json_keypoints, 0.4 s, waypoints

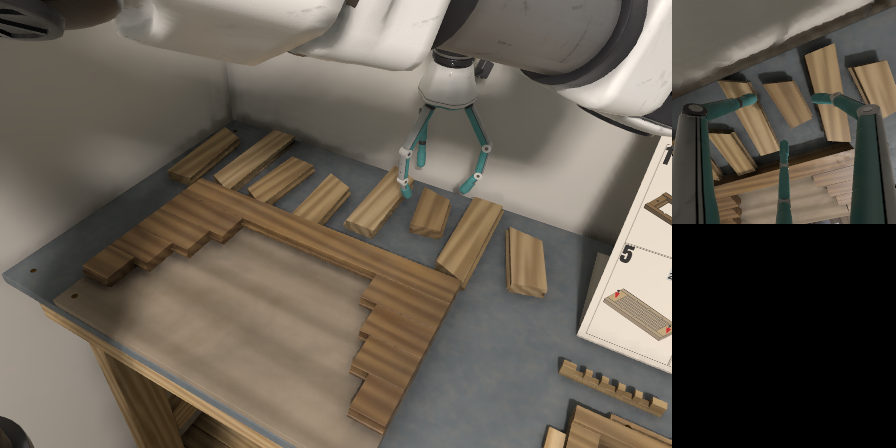R 559 -424 75, 0 0 -100, -96 -29 0, 95, tips 0 -53 200, 46 27 200, -47 27 200. Base. Camera -146 -335 563, 76 7 -65, 12 -99 3
{"arm": {"points": [559.5, -424.0, 195.1, 614.2, -407.2, 75.0, 504.3, -440.0, 75.2], "thumb": [0.0, -53.2, 199.7], "index": [46.5, 27.0, 199.7], "middle": [-46.8, 27.3, 199.7]}, "base": [0.0, 0.0, 0.000]}

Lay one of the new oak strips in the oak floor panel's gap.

{"arm": {"points": [560.0, -425.4, 185.7, 612.0, -409.6, 65.7, 507.7, -440.7, 65.8], "thumb": [0.0, -51.1, 199.2], "index": [44.3, 25.2, 199.4], "middle": [-44.3, 25.1, 199.4]}, "base": [0.1, 0.0, 0.000]}
